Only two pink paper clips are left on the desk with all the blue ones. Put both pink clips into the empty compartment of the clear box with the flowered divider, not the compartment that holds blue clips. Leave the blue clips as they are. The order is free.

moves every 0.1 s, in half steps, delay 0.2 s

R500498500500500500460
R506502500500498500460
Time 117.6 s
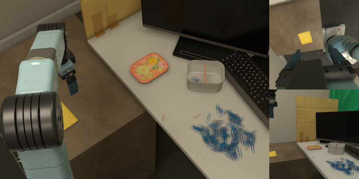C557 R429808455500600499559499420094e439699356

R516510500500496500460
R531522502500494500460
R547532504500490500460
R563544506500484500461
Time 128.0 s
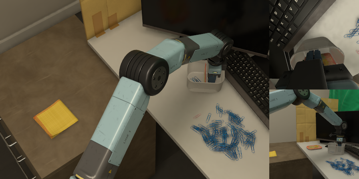C557 R563883507500600499490499400007e495770436

hold
R498496499500500500515
hold
hold
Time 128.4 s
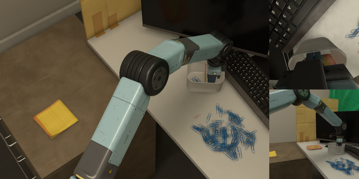C557 R562884507500600499490499400007e495770437

hold
hold
hold
R500492500
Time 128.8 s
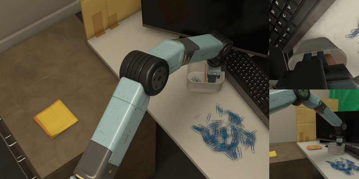C557 R562884507500600499490499400022e495770437

R500482500e494494500
R498468499e490486497
R498448499e489474493
R500430500
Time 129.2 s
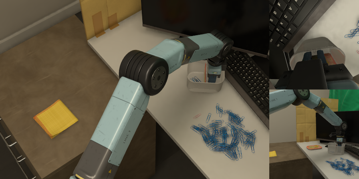C557 R562882507500600499490499400022e495770437

R498416499
R498412499500498500500
R498420493500492500500
R493436486500488500500
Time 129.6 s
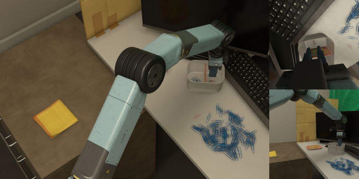C557 R562867507500600499491499400022e492763434

R487450463500482500500
R478462441500478500500
R469476422500474500500
R459488411500470500500
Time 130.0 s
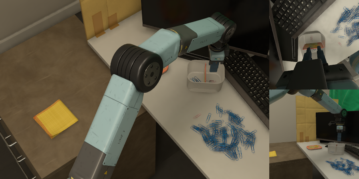C557 R560855501500600499502499400022e490754429

R459500404500468500500
R461510403499470502500
R463532412498470501500
R469548422498470499500
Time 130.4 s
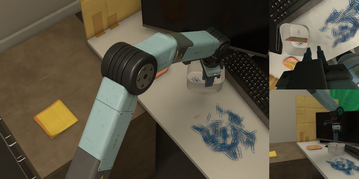C557 R553854485500600500521500402022e486738417

R478564441500470500500
R488566458500474500500
R492564475500478500500
R495552486500484500500
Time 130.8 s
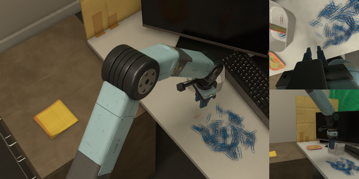C557 R547866467500600500544500410022e487732410

R498538493500490500500
R496524499500494500500
R498508499
hold
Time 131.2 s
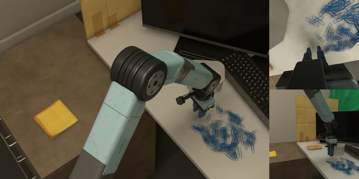C557 R546878465500600500554500416022e492736412

hold
hold
R498500499
R496506501
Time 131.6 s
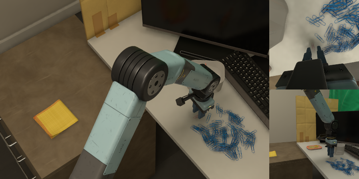C557 R546878465500600500554500416022e492737412

R494514500
R494516500500498500500
R496518501
R498516501
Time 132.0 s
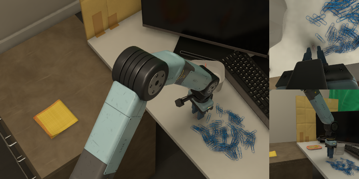C557 R545881465500600500554500416022e493738413

R499512502
R500506500
hold
R498500499
